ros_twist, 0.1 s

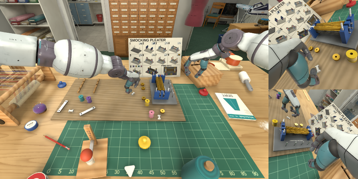R 815 -358 166, 0 -1 -100, 64 77 0, 28, tips 22 34 154, 33 82 154, 9 82 154. L 798 12 52, 1 0 -100, -82 57 -1, 18, tips 24 -31 133, 25 -85 135, 9 -54 93. Base. Head 0 41. Camera 193 1 583, 75 0 -66, 0 -100 0

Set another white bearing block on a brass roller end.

right_twist: {linear: {x: 0.000, y: 0.000, z: 0.000}, angular: {x: 0.00, y: 0.00, z: 0.00}}
right_gripper: {position: 0.028}
right_thumb: {thumb_x: 0.000, thumb_y: 0.000, thumb_z: 0.000}
right_index: {index_x: 0.000, index_y: 0.000, index_z: 0.000}
right_middle: {middle_x: 0.000, middle_y: 0.000, middle_z: 0.000}
left_twist: {linear: {x: -0.001, y: 0.000, z: -0.020}, angular: {x: 0.00, y: 0.00, z: 0.00}}
left_gripper: {position: 0.018}
left_thumb: {thumb_x: 0.000, thumb_y: 0.000, thumb_z: 0.000}
left_index: {index_x: 0.000, index_y: 0.000, index_z: 0.000}
left_middle: {middle_x: 0.000, middle_y: 0.000, middle_z: 0.000}
cmd_vel: {linear: {x: 0.000, y: 0.000}, angular: {z: 0.00}}
head: {pan: 0.00, tilt: 0.00}
